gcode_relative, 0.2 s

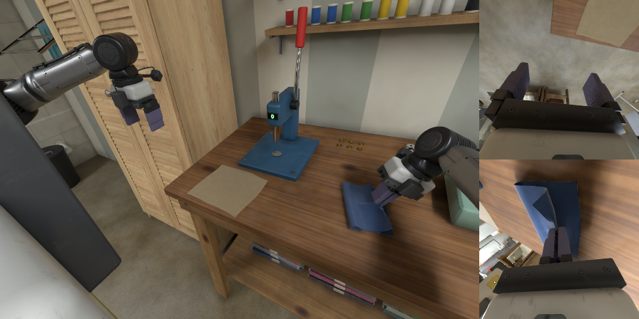R 607 -263 835, -16 47 -87, 27 -82 -50, 3. L 406 315 1052, 0 0 -100, 0 -100 0, 94. Camera 90 -219 1272, 67 49 -56, 53 -84 -11

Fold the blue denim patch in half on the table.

T1 G91 G1 X1.9 Y-5.5 Z-6.2 A-1.4 B-0.8 C0.1 S5.4
